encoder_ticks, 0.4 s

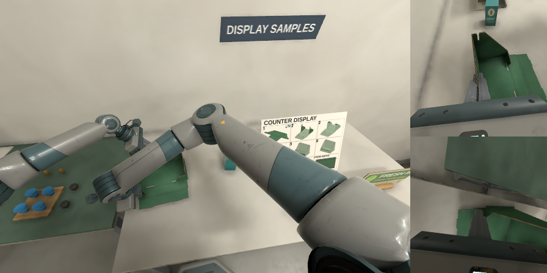R joints 80 -14 -111 93 60 -79 23, 481 209 34, 34 1 -94, 94 4 34, 0. L joints 66 39 -77 89 96 -61 -46, 654 110 94, 3 -58 -82, -100 -5 0, 2. Torso joints 805. Base. Head -11 45. Camera 136 -14 683, 69 -14 -71, -20 -98 0
2962,1887,781,3105,2726,1149,2313,0,2800,2494,1174,3061,3141,1355,1523,2,805,0,0,2048,1918,2556

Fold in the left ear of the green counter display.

2976,1909,751,3111,2671,1161,2325,0,2800,2495,1175,3059,3144,1352,1518,0,805,0,0,2048,1919,2556
